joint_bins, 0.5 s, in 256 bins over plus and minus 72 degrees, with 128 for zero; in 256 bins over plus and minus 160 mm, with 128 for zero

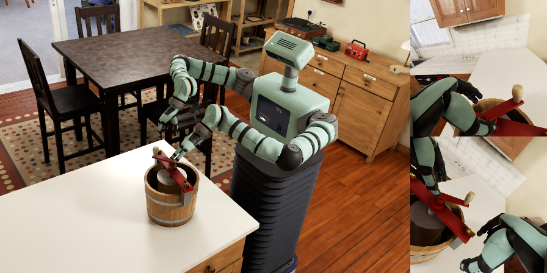R joints 92 61 -69 107 97 -88 100, 528 -129 266, 1 14 -99, 100 -3 0, 33, tips 12 8 104, 12 71 106, 5 37 62. L joints 90 38 -62 95 80 -102 151, 579 8 280, 31 -47 -83, -83 -56 0, 45, tips 13 -10 105, 18 -68 106, 4 -68 105. Torso joints 324. Base. Camera 1201 908 1087, -53 -64 -55, -80 60 7

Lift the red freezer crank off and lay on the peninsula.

128 128 128 128 128 128 128 105 128 128 128 128 128 128 128 128 128 125 124 126 125 122 131 129 86 128 123 128 128 135 128 128 134 128 128 128 128 128
